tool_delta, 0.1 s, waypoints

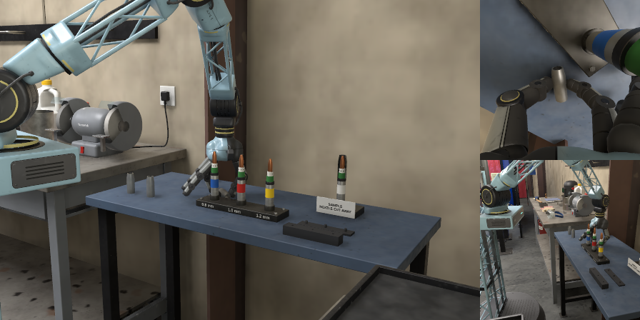R -47 425 1552, 0 100 0, -99 0 -17, 20, tips 0 -24 176, 30 122 160, 0 20 178, -30 121 160. Camera 449, 0 20 98, 100 0 0

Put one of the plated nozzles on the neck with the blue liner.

R500500495500501500485t500518492i500492506m500472487r500491507
